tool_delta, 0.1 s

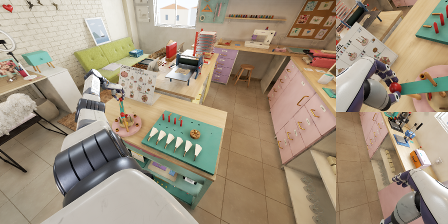R 446 297 104, 0 100 0, 93 0 38, 96, tips 15 -12 123, 21 106 124, 4 106 125, -13 107 122, -28 104 102. L -346 517 721, 0 100 0, -75 0 -66, 17, tips 15 -31 124, 24 -63 125, 5 -63 125, -10 -42 56, -22 -42 51. Head 51 42. Camera 720, 0 67 74, 100 0 0

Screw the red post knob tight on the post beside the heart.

R501500500 L500501501500500504485t500480493i498510497m500509497r499499500l500500500
